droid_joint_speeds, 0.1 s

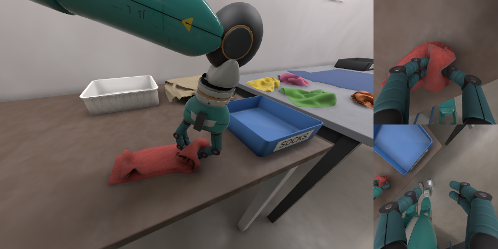R joints 114 86 -95 108 -68 86 -37, 415 -316 280, 0 1 -100, -20 -98 -1, 55, tips 0 -37 145, 12 35 147, -12 35 147. L joints 88 26 -90 92 -102 82 -23, 416 24 25, 7 18 -98, -32 -93 -19, 18, tips 0 18 145, 12 -18 146, -12 -17 146. Torso joints 484. Base. Head 8 35. Camera 195 12 258, 81 11 -57, 14 -99 0

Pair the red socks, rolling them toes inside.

[0.00, 0.00, 0.00, 0.00, 0.00, 0.00, 0.00, 0.56, 0.000, 0.000, 0.000, 0.000, 0.000, 0.000, 0.000, 0.000, 0.000, -0.18, 0.36, 0.20, 0.23, 0.09, -0.32, -0.03, 0.84, 0.000, -0.016, -0.001, 0.000, 0.013, 0.001, 0.000, 0.012, 0.001, 0.000, 0.000, 0.000, 0.00, 0.00, 0.00]
